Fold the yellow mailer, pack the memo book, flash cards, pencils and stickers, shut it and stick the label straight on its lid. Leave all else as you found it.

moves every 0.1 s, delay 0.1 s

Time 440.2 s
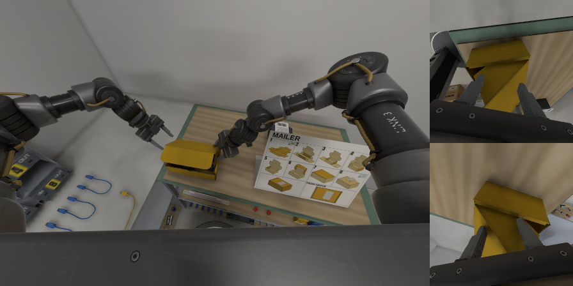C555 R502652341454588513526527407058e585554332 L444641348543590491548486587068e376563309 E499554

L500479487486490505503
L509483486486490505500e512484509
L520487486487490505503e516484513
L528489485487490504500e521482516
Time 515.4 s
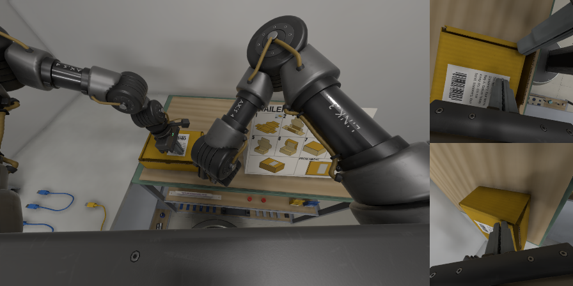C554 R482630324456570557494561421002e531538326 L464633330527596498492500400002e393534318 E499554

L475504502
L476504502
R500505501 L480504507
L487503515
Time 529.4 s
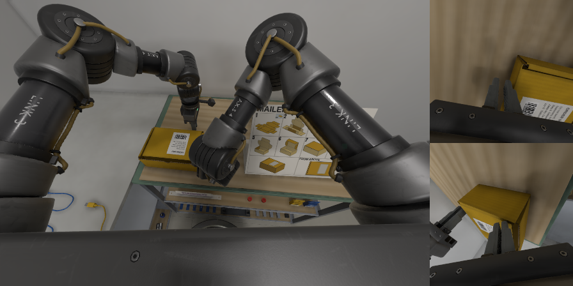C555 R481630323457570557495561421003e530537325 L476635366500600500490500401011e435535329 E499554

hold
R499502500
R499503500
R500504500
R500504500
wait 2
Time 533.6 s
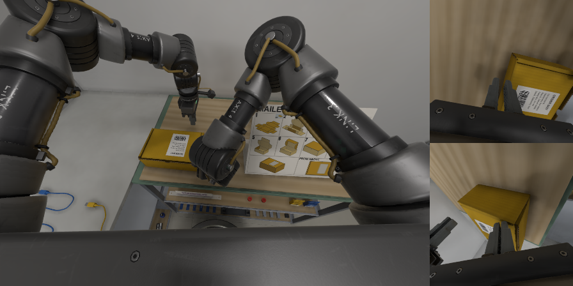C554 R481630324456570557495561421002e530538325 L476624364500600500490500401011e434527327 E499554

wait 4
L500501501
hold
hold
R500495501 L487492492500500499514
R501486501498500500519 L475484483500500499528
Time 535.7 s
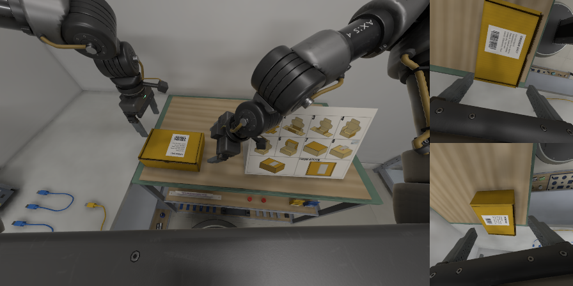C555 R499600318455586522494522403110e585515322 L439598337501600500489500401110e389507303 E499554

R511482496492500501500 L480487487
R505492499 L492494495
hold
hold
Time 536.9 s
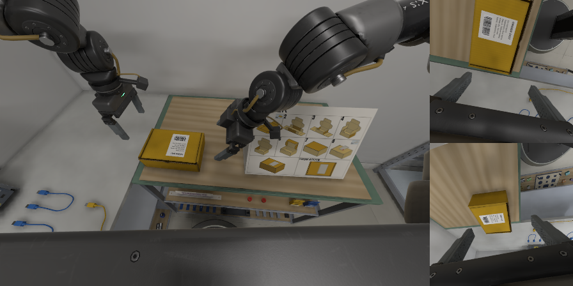C555 R503594316454588514494513401110e592514320 L433594333500600500489500401110e385505298 E499554

hold
R501500500
hold
hold
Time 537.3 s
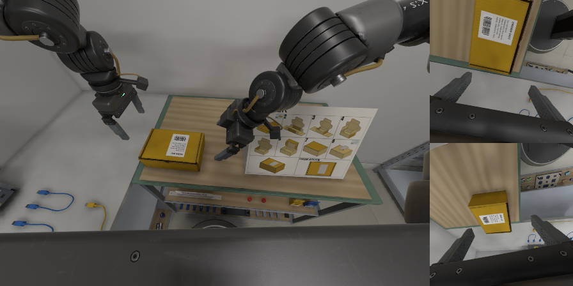C555 R503594316454588514494513401110e592514320 L433594333500600500489500401110e385505298 E499554

hold
hold
hold
hold
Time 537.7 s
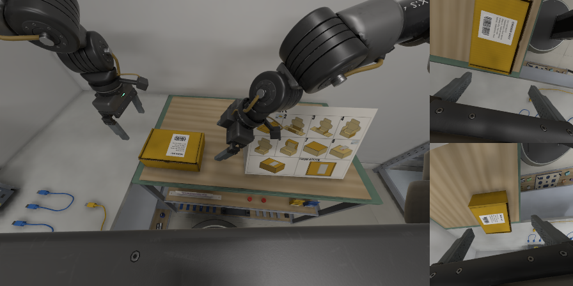C555 R503594316454588514494513401110e592514320 L433594333500600500489500401110e385505298 E499554

hold
hold
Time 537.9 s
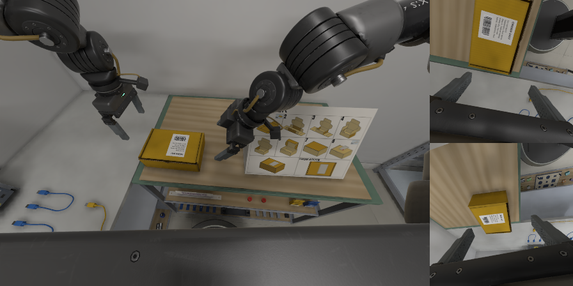C555 R503594316454588514494513401110e592514320 L433594333500600500489500401110e385505298 E499554

hold
hold
hold
hold
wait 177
done
